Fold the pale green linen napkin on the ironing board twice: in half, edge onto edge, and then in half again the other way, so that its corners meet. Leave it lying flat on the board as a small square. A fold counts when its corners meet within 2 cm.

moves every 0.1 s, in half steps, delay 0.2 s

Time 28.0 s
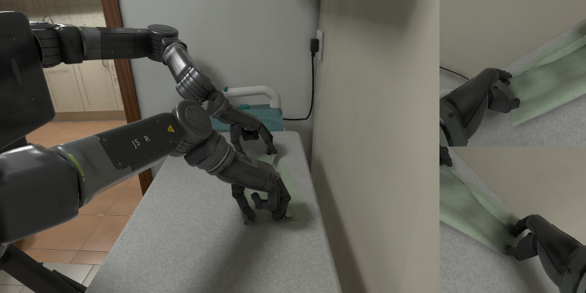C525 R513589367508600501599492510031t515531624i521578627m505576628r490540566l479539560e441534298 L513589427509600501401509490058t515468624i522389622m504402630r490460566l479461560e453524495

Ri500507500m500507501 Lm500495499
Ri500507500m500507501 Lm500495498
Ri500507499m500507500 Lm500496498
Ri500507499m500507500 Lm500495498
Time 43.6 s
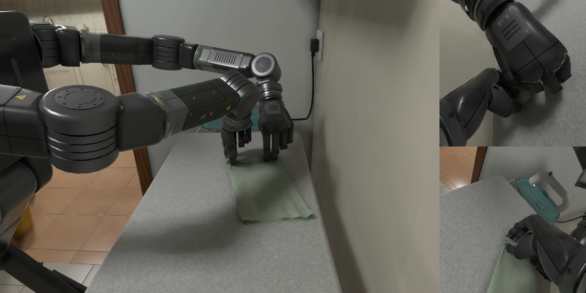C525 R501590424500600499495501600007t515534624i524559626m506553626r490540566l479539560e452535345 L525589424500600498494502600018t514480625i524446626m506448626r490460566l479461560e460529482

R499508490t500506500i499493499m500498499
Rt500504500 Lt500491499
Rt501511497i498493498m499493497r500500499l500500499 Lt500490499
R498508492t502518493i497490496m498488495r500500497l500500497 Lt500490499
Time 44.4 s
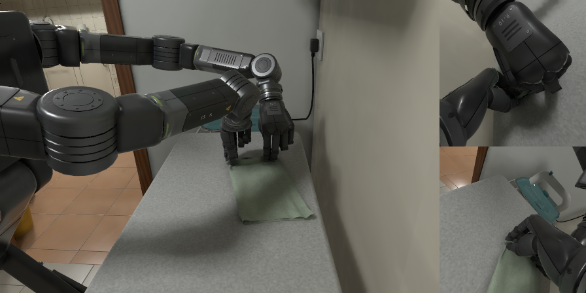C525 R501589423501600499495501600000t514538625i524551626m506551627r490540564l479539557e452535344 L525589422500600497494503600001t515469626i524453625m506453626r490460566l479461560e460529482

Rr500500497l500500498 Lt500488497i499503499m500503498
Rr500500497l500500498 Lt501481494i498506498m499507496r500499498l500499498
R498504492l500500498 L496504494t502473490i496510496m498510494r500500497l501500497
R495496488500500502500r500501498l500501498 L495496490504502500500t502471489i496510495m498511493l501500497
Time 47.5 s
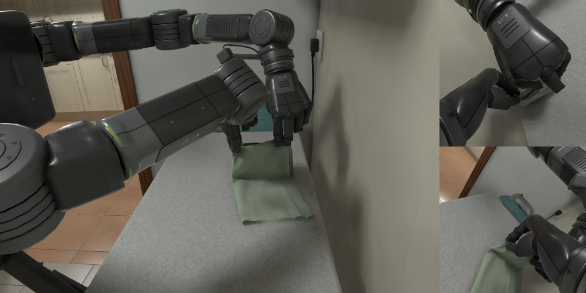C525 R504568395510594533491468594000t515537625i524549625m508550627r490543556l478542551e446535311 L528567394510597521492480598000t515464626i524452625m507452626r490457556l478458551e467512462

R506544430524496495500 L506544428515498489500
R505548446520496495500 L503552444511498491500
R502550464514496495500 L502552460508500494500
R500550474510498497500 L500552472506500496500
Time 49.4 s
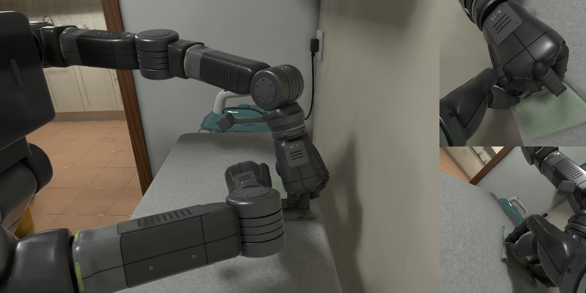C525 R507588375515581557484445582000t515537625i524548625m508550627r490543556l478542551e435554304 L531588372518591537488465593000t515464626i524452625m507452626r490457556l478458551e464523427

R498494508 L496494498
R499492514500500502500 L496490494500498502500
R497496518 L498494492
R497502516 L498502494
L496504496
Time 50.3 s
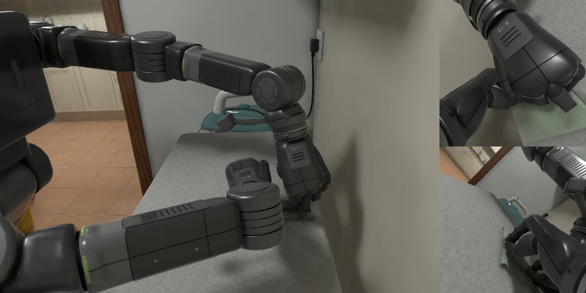C525 R507588378514581557484445582000t515537625i524548625m508550627r490543556l478542551e436554306 L531588370517591537487465593000t515464626i524452625m507452626r490457556l478458551e463523423

R498498496t502522492i497493497m498490494r500500501l500500501 L498496504500502498500t502476491i497508497m498509495r500500501l500500501
R497496488t502511496i499501499m498499497r500499502 L498494504t501487495i499500499m499500497r500501502l500500503
R497492486t501499499i500509501m498509499r500498506l501498504 L498490502t500500498i500491500m501489499r500502506l501502507
R497488490498500500500t500494499i501513501m499512499r500498509l501497507 L498486498t499505499i501487501m502486500r500502509l500502504
R498480492488500503500t501491500i501513500m499511499 L498478496492502502500t499508499i500487500m501487500l500501502
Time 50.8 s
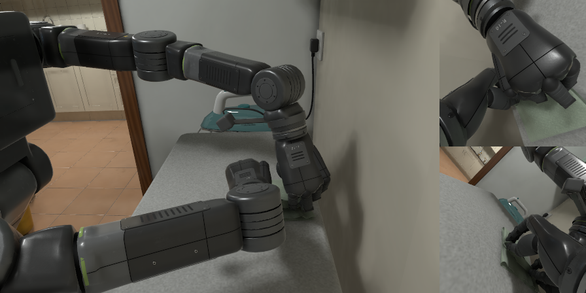C525 R507587376514581557484445582000t514539625i523551625m507552626r490542557l478542552e436554305 L531588370518591537488465593000t516463625i524450625m505450625r490458557l478458553e463523424

R499472490478502505500t500494500i500506499m500505500e513460481 L496470496484502505500t499506500i499493500m500494500l500500502
R500464500470504506500l500500502 L496464504478502507500t500502500i499498500m500499500
R499462516468504508500i500499500 L497464514477502509500r500500501
R498468532466504508500 L498470528477502509500i500501500l500500501
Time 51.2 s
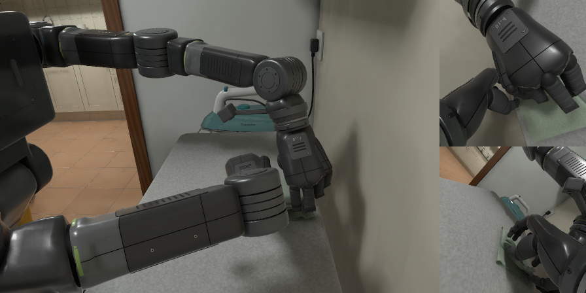C525 R507584374512587548486453587017t515531624i524563625m506563625r490540565l479539558e436551302 L531583369516594530489471595017t515469624i524437625m506437625r490460565l478460557e464521425

R498476540466502508500 L498480538477502509500
R497486548466502508500 L497490552475502510500
R497492550468504508500 L496494558477502509500l501501501
R496496534478504505500 L497496544484502507500
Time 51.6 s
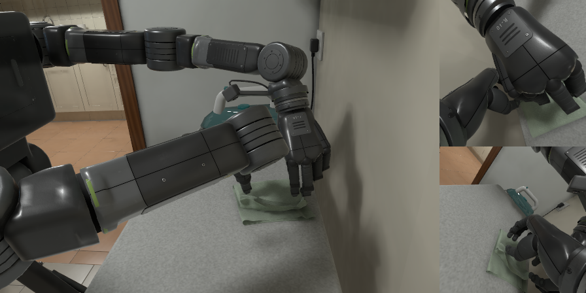C525 R507579379508596528490473596017t515531624i524563625m506563625r490540566l479539560e442541303 L531579373510598515492486599016t515469624i524438625m506438625r490460566l478460559e467521437

hold
R498498500 L496498500
hold
hold
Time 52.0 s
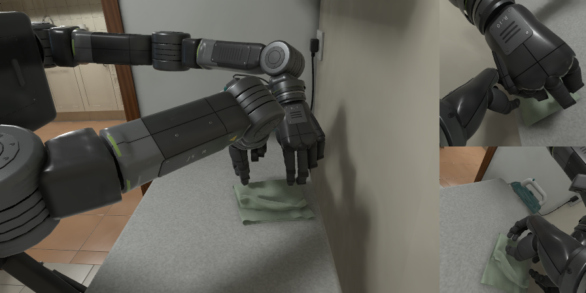C525 R507579384505599515493486599017t515531624i524562625m506563625r490540566l479539560e446535309 L531578380507600505494495600016t515469624i524438625m506438625r490460566l479461559e467524448

hold
R497508510494500500500 L497508510496500502500
R497520518488500503500 L497520518490500505500
R497534524480502505500e516488539 L497538524484500507500
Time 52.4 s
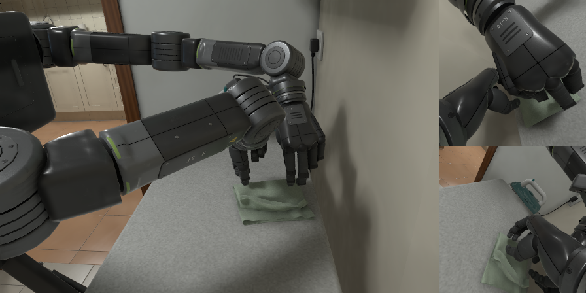C525 R507579384505599515493485599017t515531624i524562625m506563625r490540566l479539560e446535309 L531578380507600506494495600016t515469624i524438625m506438625r490460566l479461559e467524448

R499544522474502508500 L499546524482502507500
R499538514478502505500 L499542514484502505500
R498528502484502503500 L498528502488502505500
L496512494
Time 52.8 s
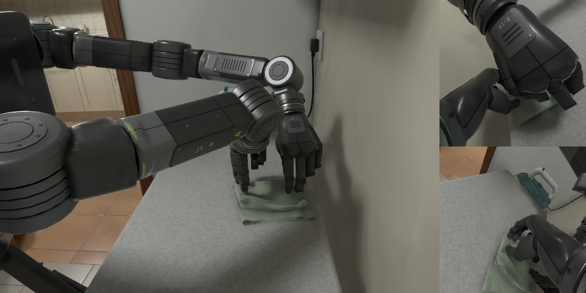C525 R507586388501600501494499600017t515531624i524562625m506563625r490540566l479539560e449534316 L531586384502600495495505600016t515469624i524438625m506438625r490460566l479461559e466530451

R498502496t500502500i500498500m500499500
Rt501506499i499496499m500497499r500500498l500501498
Rt501507499i499496499m500496499r500500497l501500497 L498500502
Rt500504499l501500497
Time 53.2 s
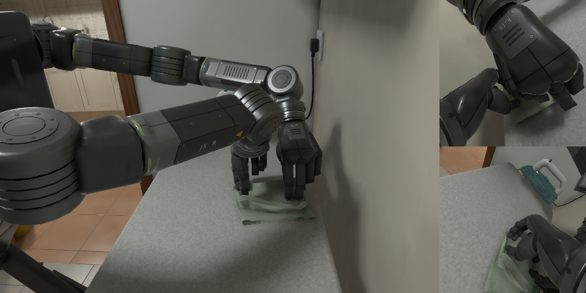C525 R507589387500600496495504600015t515532624i524561625m506562625r490540566l479539559e450533319 L530589383500600492495508600016t515469624i524438625m506438625r490460566l479461559e466533449

Rt500501500i500499500r500500497l501500498
Rt499498500l500501498
Rm500501501r500501498
Rt500497501r500501500l500501500 Lt500501501
R498500500t500498501i500501501r500500501l500500501
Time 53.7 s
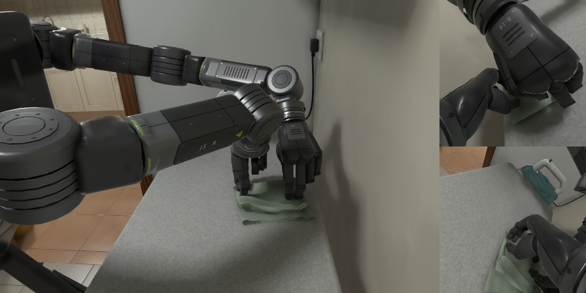C525 R507589388500600496495504600008t515536623i523558625m506559624r490540561l479540555e450534319 L531589383500600492495508600016t515468624i524438625m506438625r490460566l479461559e466533449

Rr500500502l500499502
R498502498l500499502
Ri501500500r499500502
Rl500500501
hold
Rr500500501 Lt499502500
Rl501500501
Li498496500m498495500
Li498494500
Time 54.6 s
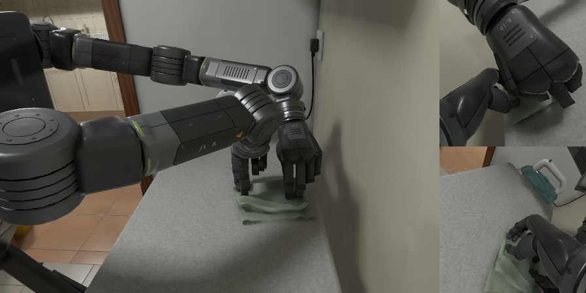C525 R507589388500600497495503600010t515534624i524558625m506559625r490541564l478539558e450534319 L531589383500600492495508600015t515468625i524438625m506438625r490460566l479461559e466533449

Li498491501m498491502
Li498491501m500491502
L498500500i499491501m500491502
Li499491501m500491502
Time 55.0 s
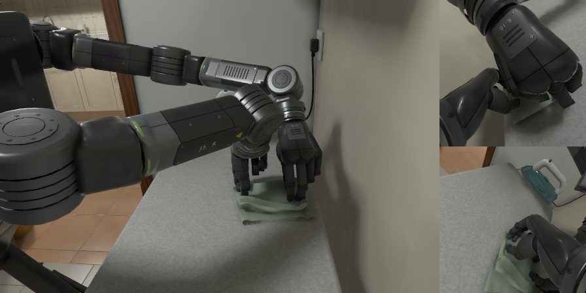C525 R507589388500600497495503600010t515534624i524558625m506559625r490541565l479539559e450534319 L531589383500600492495508600024t515468624i521430626m504430626r490460566l479461559e466533449

Li500491500m500491501
Li500491500m500491501
Li500491500m500491501
Li500491499m500491500
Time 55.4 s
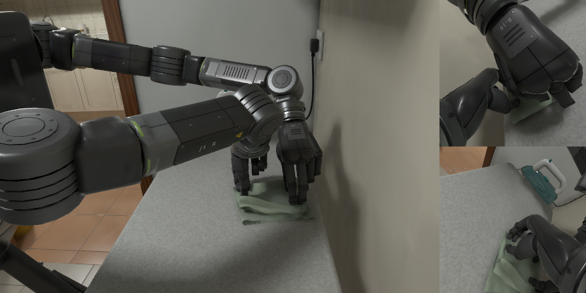C525 R507589388501600497495503600010t515534624i524558625m506559625r490541565l479539559e450534319 L531589383500600492495508600035t515468624i520418627m504419628r490460566l479461559e466533449

Li501491499m500491500
Li501491499m500491500
Li501491498m500491499
Li500491498m500491499
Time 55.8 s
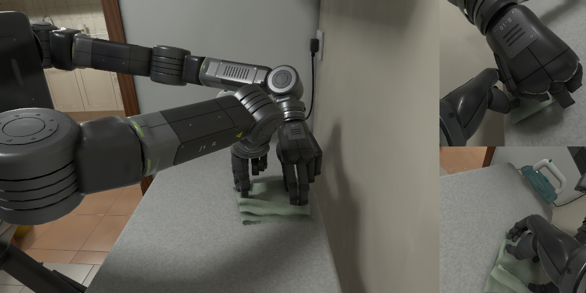C525 R507589388500600497495503600010t515534624i524558625m506559625r490541565l479539559e450534319 L531589383500600492495508600047t515468624i521406626m504408629r490460566l479461559e466533449

Li500492498m500491499
Rt499494500 Lm500491498
Rt498486501 Li500496499m500491498
Rt497482501 Li500497499m500492498
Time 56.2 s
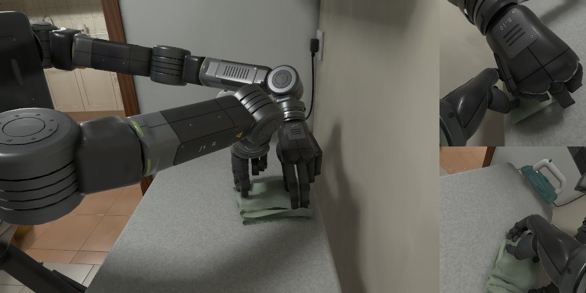C525 R507589388500600497495503600010t515534624i524558625m506559625r490541565l479539559e450534319 L531589383500600492495508600058t515469624i521395624m504396628r490460566l479461559e466533449

Rt496479501 Li500497499m500492497
Rt496478499 Li500497499
Rt497482499
Rt498485498
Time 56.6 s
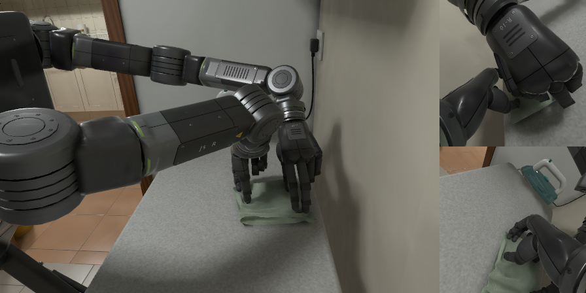C525 R507589388500600497495503600032t511512625i524558625m506559625r490541565l479539559e450534319 L531589383500600492495508600065t515469624i522391623m504385624r490460566l479461559e466533449

Rt499489498 Li500498499
Rt499490498
Rt499491498
Rt499491497
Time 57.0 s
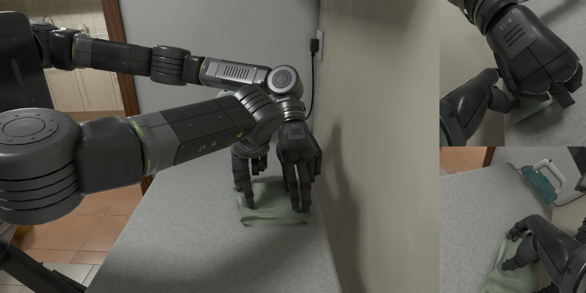C525 R507589388500600497495503600051t509493623i524558625m506559625r490541565l479539559e450534319 L531589383500600492495508600068t515469624i522389622m504384623r490460566l479461559e466533449

Rt499490496 Li500501500
hold
Li500501501
R498494500 L496494500i500502501
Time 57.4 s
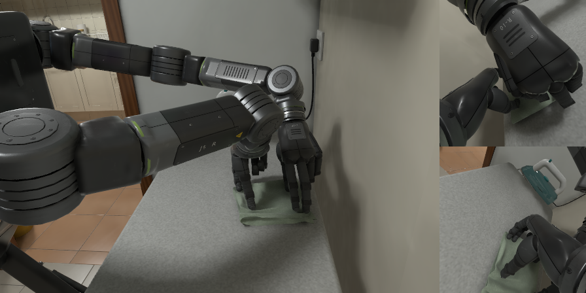C525 R507589388500600497495503600063t507481619i524558625m506559625r490541565l479539559e450534319 L531589383500600492495508600068t515469624i522389621m504384623r490460566l479461559e466533449

R498480500 L496480500i500501500
R496456498 L498458502i500498499
R494432494 L496432504i500499500
R491426489 L495426510i500501501
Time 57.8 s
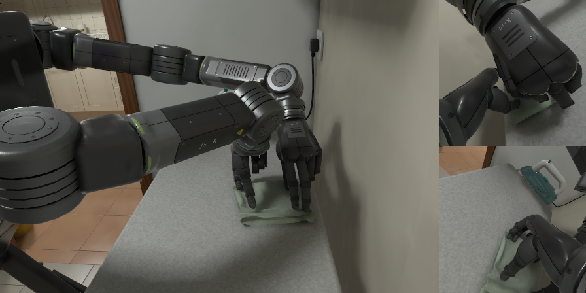C525 R507587388500600497495503600066t507478618i524558625m506560625r490541565l479539559e450533319 L531587383500600492495508600068t515470625i522390622m504384623r490460566l479461559e466533449

R493452490 L493452508i501500500
Li500497499
Li500497499
Li500498499
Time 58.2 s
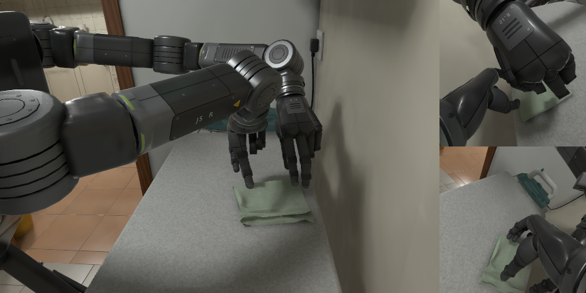C525 R506576386501600496495504600066t507478618i524558625m506560625r490541565l479539559e450528316 L530576385501600492495508600068t514470625i522389622m504384623r490460566l479461559e467528454

L498498500
Li500499499
Li500496498
R498496500 L496494500i500496498
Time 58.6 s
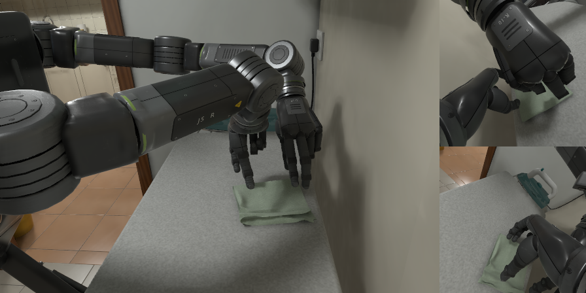C525 R506577386500600496495504600066t507478618i524558625m506560625r490541565l479539559e450528316 L530577385500600492495508600069t514470625i522389622m504384623r490460566l479461559e467528454

R498484498 L496484502
R493470490 L496470508
R484462467 L490464533
R472466442 L484464559
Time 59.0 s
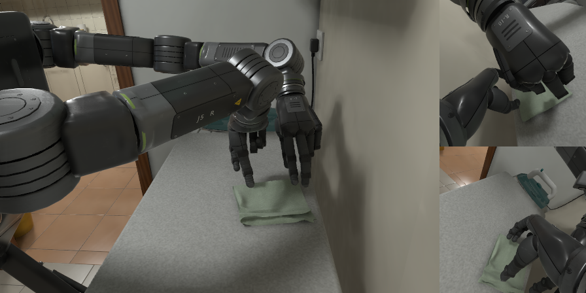C525 R506575386500600497495504600066t507478618i524558625m506560625r490541565l479539559e450528316 L530575385500600492495508600069t514470625i522388622m504384623r490460566l479461559e467528454

R467472424 L481470575
R465478420 L479476579
R465482418e464492428 L479482583e480494573
R465484420 L479484583e478492571
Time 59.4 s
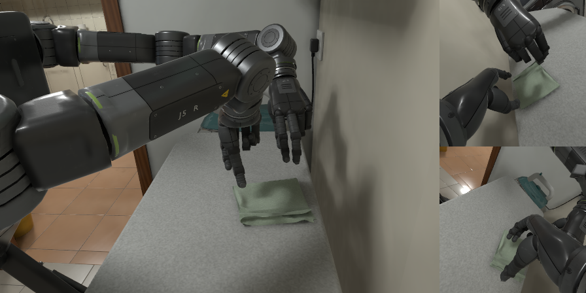C525 R501569374501600496495504600066t507478618i524558625m506560625r490541565l479539559e446526306 L527569397501600492495508600069t514470625i522388622m504384623r490460566l479461559e466526466

R467484420 L481484579
R468486428 L480486571
R477490445 L485488555
R484492465 L490492537
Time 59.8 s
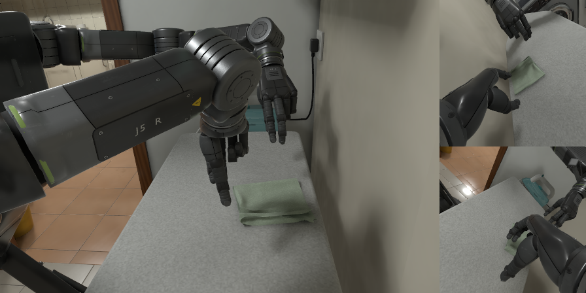C525 R495566358501600497495504600066t507478618i524558625m506560625r490541565l479539559e438524292 L524566413501600492495508600069t514470625i522388622m504384623r490460566l479461559e461525481

R491496483 L495496518
L496498506
R498498498
hold
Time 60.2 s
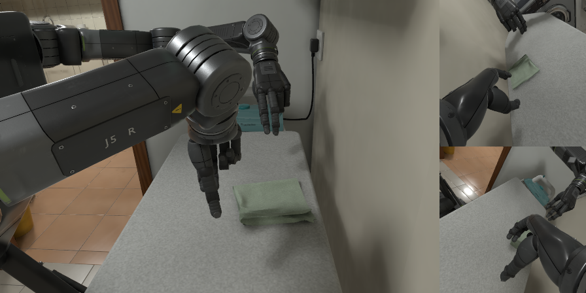C525 R492565352501600497495504600066t507478618i524558625m506560625r490541565l479539559e434524286 L522565420501600492495508600069t514470625i522388622m504384623r490460566l479461559e458525487

hold
hold
hold
R498498498 L498498498
L498498496
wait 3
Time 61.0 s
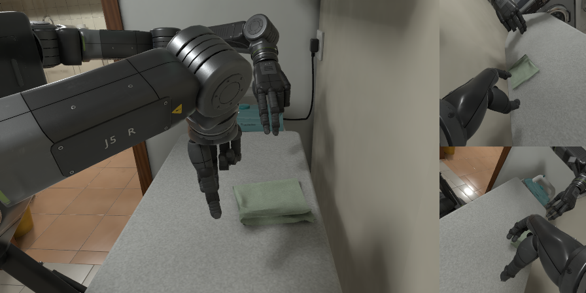C525 R492565351501600496495504600066t507478618i524558625m506560625r490541565l479539559e434524286 L522565419500600492495508600069t514470625i522388621m504384623r490460566l479461559e458525487

L503504488502500500500
L508514471504500500500
L517524449508500500500
L524532434510500499500
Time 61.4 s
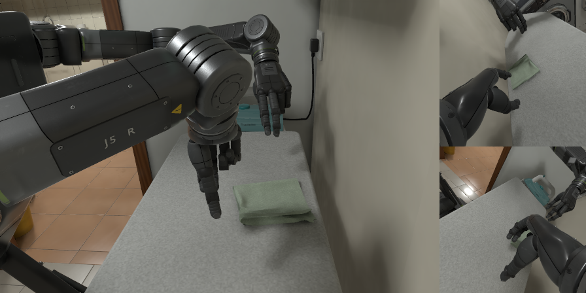C525 R492565351501600496495504600066t507478618i524558625m506560625r490541565l479539559e434524286 L523566418500600492495508600069t514470625i522387621m504384623r490460566l479461559e459525486

L526538426510500499500
L523542424510500499500
L520548427512500499500e520502403
L514550429512500499500
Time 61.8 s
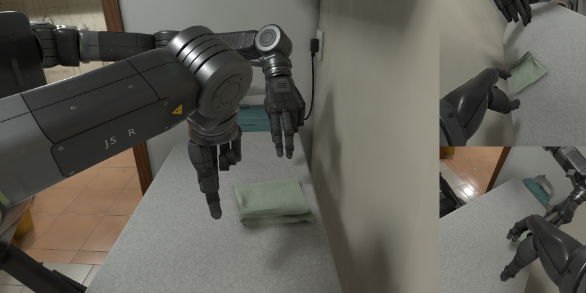C525 R492565351501600496495504600066t507478618i524558625m506560625r490541565l479539559e434524286 L528573405500600499495501600069t514470625i522387621m504384623r490460566l479461559e464526473

L510548435512500499500
L504546442510500499500
L503534454
L500520466504498498500
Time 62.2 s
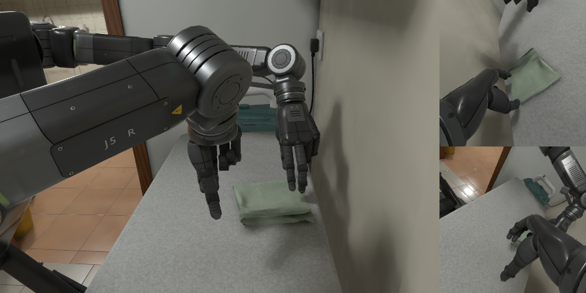C525 R492565351501600496495504600066t507478618i524558625m506560625r490541565l479539559e434524286 L531583391499600507495493600070t514470625i522387621m504384623r490460566l479461559e467527453

L499508476
L499502482
L499502484500500500500
L497500486
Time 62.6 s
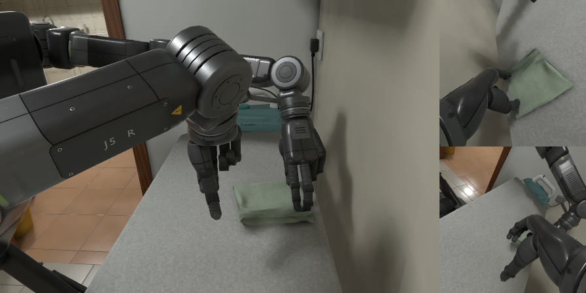C525 R492565351501600497495504600066t507478618i524558625m506560625r490541565l479539559e434524285 L532587385500600510494490599070t514470625i522387621m504384623r490460566l479461559e466528441

L497500488
L498500494
hold
hold
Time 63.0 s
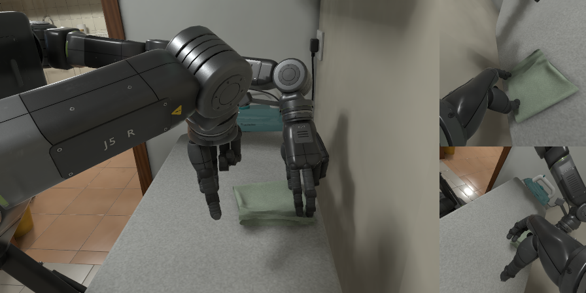C525 R492565351501600497495503600066t507478618i524558625m506560625r490541565l479539559e434524285 L532588382499600510494490599070t514470625i522387621m504384623r490460566l479461559e465528435

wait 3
L494498504
hold
L496500506
hold
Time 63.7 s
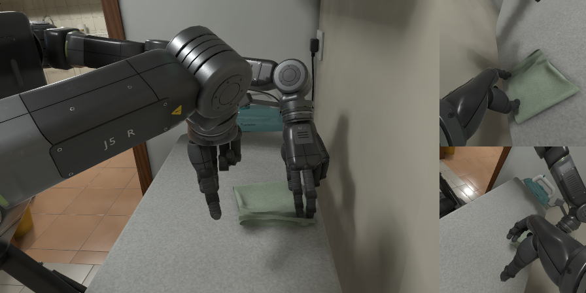C525 R492565351501600497495503600066t507478618i524558625m506560625r490541565l479539559e434524286 L532588381499600510494490599070t514470625i522387621m504384623r490460566l479461559e465528435

L496498502
hold
hold
L496500502
L496502502
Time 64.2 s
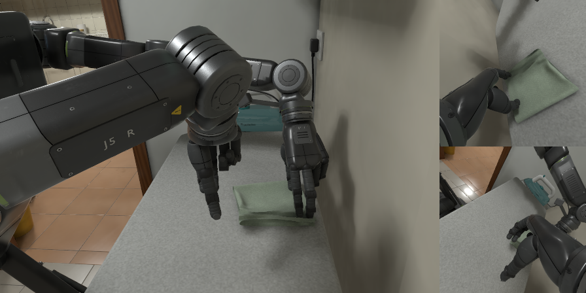C525 R492565351501600497495503600066t507478618i524558625m506560625r490541565l479539559e434524286 L532588382499600509494491599070t514470625i522387621m504383623r490460566l479461559e465528435

hold
hold
L496502504
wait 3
L496504504
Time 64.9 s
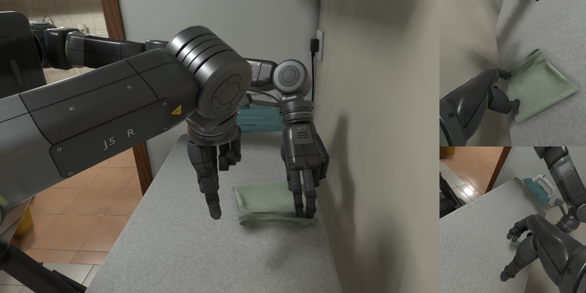C525 R492565351501600497495503600066t507478618i524558625m506560625r490541565l479539559e434524286 L532589382500600509494491599070t514470625i522387621m504383623r490460566l479461559e465528435

hold
hold
L494502502
hold
hold
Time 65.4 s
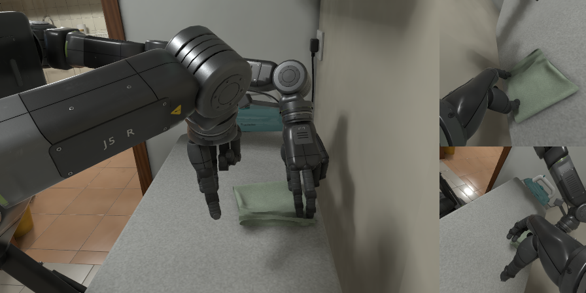C525 R492565351501600497495504600066t507478618i524558625m506560625r490541565l479539559e434524286 L532589382500600509494491599070t514470625i522387621m504383623r490460566l479461559e465529435

hold
L496504504
L496502504
hold
hold
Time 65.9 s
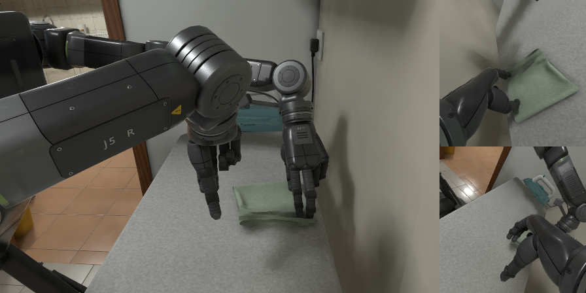C525 R492565351501600497495504600066t507478618i524558625m506560625r490541565l479539559e434524286 L532589382500600508494491599070t514470625i522387621m504383623r490460566l479461559e465529435

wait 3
L496502506
L497502510
L497500512
L497500514
L499500516
L499500516502500500500
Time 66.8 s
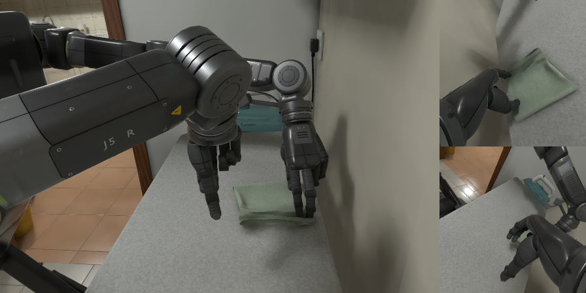C525 R492565351501600497495503600066t507478618i524558625m506560625r490541565l479539559e434524286 L532589382500600509494491599071t514470625i522387621m504381622r490460566l479461559e466529436

L499500512
L496500508
L496498502500500500500
hold
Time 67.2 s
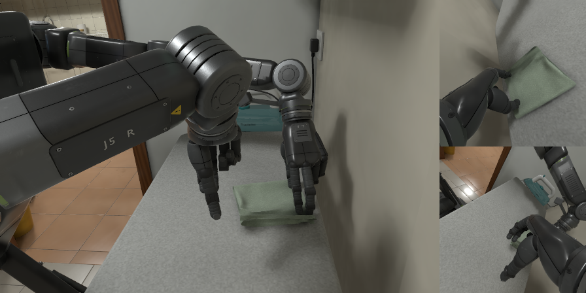C525 R492565351501600497495503600066t507478618i524558625m506560625r490541565l479539559e434524286 L532589384500600509495491599071t514470625i522387621m505380622r490460566l479461559e466529438

hold
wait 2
L496484502
L496470502
L498456504
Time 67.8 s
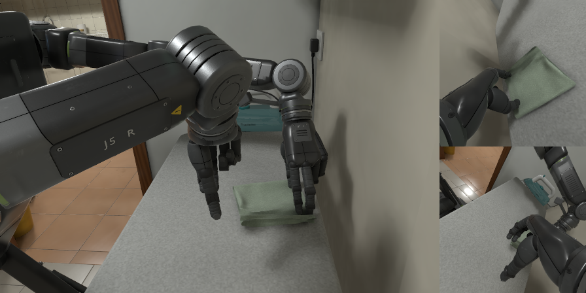C525 R492565351501600497495503600066t507478618i524558625m506560625r490541565l479539559e434524286 L532589384500600509495491599071t514470625i522387621m504381622r490460566l479461559e466529438

L496452508
L496458508
L496470506
hold
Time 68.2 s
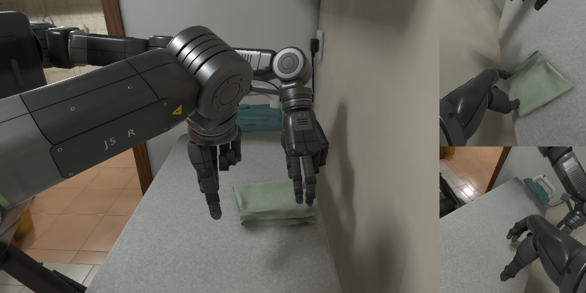C525 R492565351501600497495503600066t507478618i524558625m506560625r490541565l479539559e434524285 L532582385500600509495491599070t514470625i522387621m504383623r490460566l479461559e467526441

L498494502
hold
hold
hold
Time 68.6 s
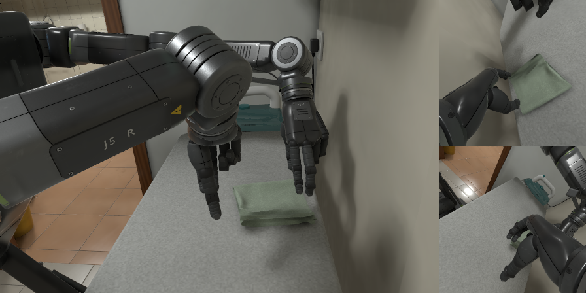C525 R492565351501600497495504600066t507478618i524558625m506560625r490541565l479539559e434524285 L532578385500600509495491599070t514470625i522387621m504383623r490460566l479461559e467524442

L495486512
L491472525498500500500
L487460545496500500500
L482456559494500498500
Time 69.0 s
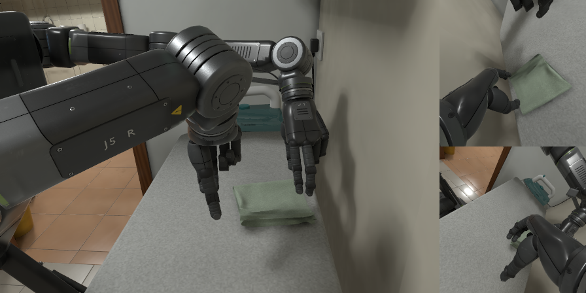C525 R492565351501600497495503600066t507478618i524558625m506560625r490541565l479539559e434524285 L532578386500600509495491599070t514470625i522387621m504383623r490460566l479461559e467524443

L476460574494500498500e494492601
L471466580494500500500e486494601
L467476582494500502500e480500595
L465482582494500502500e475506590
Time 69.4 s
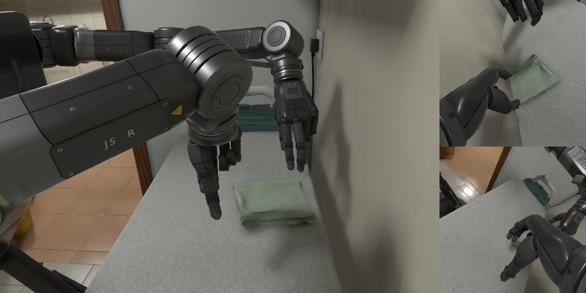C525 R492565351501600497495503600066t507478618i524558625m506560625r490541565l479539559e434524285 L529570396501600506495494600070t514470625i522387621m504383623r490460566l479461559e467523460

L467486578494500500500e473506582
L470486570494500500500e472502570
L477488553
L484492535
